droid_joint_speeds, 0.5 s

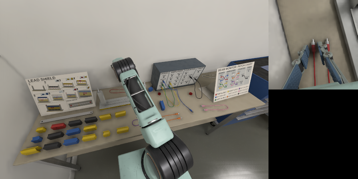R joints -12 67 -9 58 -15 60 108, 672 -11 26, -1 -36 -93, -100 3 0, 28. Torso joints 419. Base. Head -14 46. Camera -2 115 707, 67 -17 -72, -25 -97 0

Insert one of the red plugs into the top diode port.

[0.00, 0.02, 0.00, -0.02, 0.00, 0.00, 0.00, 0.87, 0.000, 0.000, 0.000, 0.000, 0.00, 0.00]
